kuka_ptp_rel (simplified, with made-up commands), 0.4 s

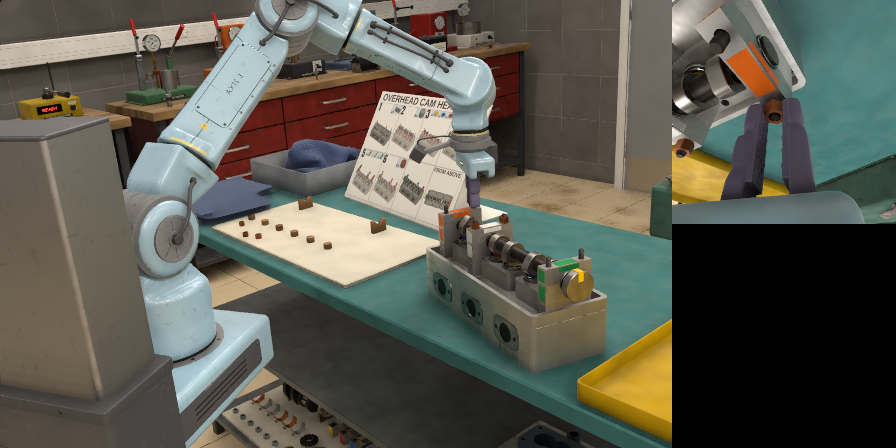R joints 15 46 -43 89 15 69 -22, 487 -368 167, 0 0 -100, 90 43 0, 12. Torso joints 503. Base. Camera -688 -627 535, 87 39 -32, 38 -92 -9

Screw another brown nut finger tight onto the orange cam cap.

PTP_REL {A1 -3.08, A2 2.85, A3 -6.66, A4 -0.55, A5 4.20, A6 3.60, A7 18.82}
GRIP(0.0)
